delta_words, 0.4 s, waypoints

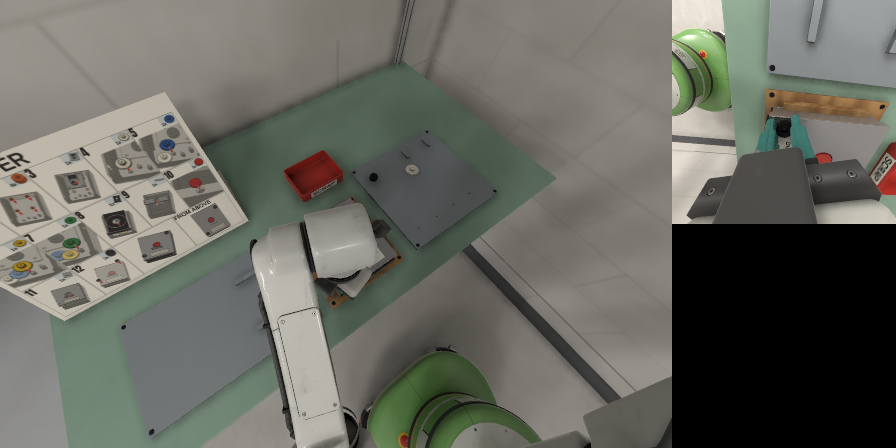R 6 488 108, 0 100 0, -78 0 63, 21. Base. Head -34 64. Camera 540, 0 90 44, 100 0 0

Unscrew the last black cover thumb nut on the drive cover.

R away 1 ccw 22 close 4 B500500500
